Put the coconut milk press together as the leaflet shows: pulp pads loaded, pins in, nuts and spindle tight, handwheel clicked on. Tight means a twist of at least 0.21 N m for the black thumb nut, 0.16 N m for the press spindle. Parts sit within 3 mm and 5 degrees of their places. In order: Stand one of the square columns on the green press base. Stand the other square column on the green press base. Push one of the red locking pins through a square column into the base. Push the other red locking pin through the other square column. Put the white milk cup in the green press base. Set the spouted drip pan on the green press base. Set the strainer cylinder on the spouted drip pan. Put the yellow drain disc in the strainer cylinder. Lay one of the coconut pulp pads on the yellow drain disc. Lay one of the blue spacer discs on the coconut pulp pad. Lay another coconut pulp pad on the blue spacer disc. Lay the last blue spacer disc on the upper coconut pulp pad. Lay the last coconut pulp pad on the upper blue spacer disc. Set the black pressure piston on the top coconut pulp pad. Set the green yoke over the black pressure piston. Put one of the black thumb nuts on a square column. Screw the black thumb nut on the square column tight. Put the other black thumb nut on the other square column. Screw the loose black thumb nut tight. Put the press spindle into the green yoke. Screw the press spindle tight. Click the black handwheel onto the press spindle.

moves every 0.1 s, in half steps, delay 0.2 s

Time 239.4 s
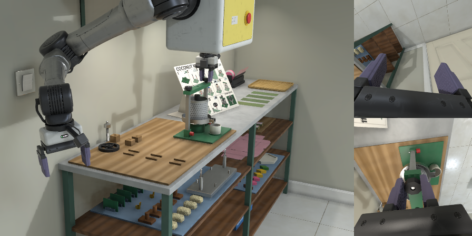C516 R537600779500600499588499453029e578487761 L433605524507600507415510449094e415544597

R500502500500602500500
R501502498500600500500
R501502498500600500500e496496501
R500502500500602500500
R500502500500602500500
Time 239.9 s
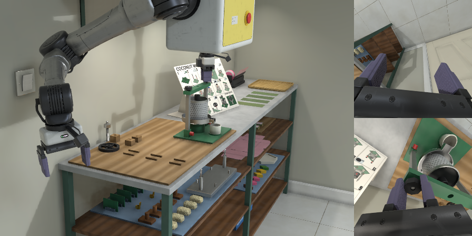C516 R536600779499600499511499401029e578487761 L433605524507600507415510449094e415544597

R500502500500602500500
R500502500500602500500
R500502500500602500500
R500502500500602500500e493498502
R500502500500600500500
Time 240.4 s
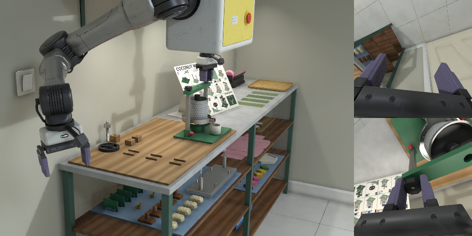C516 R536600780499600500424499435029e577487761 L433605524507600507415510449094e415544597

R500502500500600500500
R501502498500602500500
R501502498500602500500
R500502500500600500500
R500502500500602500500
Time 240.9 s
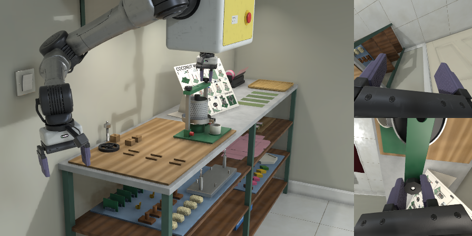C516 R537600781500600501403499526029e576486761 L433605524507600507415510449094e415544597

R500502500500602500500
R500502500500602500500e491496502
R501502498500582500515
R501502498500546500509
R500502500500518500500
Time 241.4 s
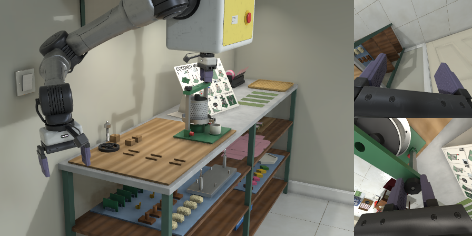C516 R538600781501600501465499594029e576486761 L433605524507600507415510449094e415544597

hold
hold
R500498500
hold
hold
hold
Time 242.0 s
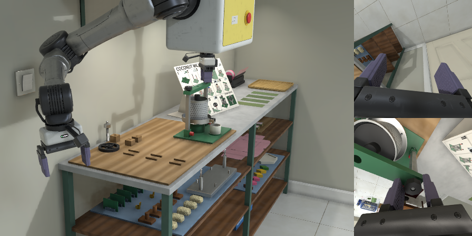C516 R538600780501600501478499598038e575485761 L433605524507600507415510449094e415544597

R500500500500456500500
R500500500500414500500
R500500500500400500500
R500500500500400500500
R500500500500398500500
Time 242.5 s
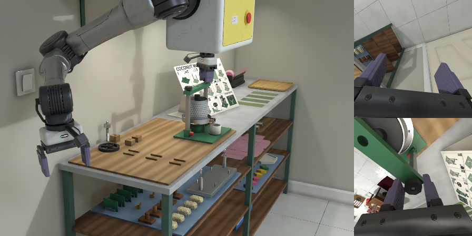C516 R537600781501600501440499580038e576486761 L433605524507600507415510449094e415544597

R500500500500398500500
R500502500500400500500
R500502500500400500500e500500500
R500500500500400500500
R500498500500400500500
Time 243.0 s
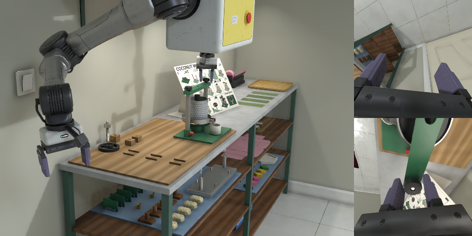C516 R536600781499600501400499496038e577487761 L433605524507600507415510449094e415544597

R500500500500398500500
R500502500500398500500
R500500500500400500500
R500500500500400500500e496496501
R500500500500398500500
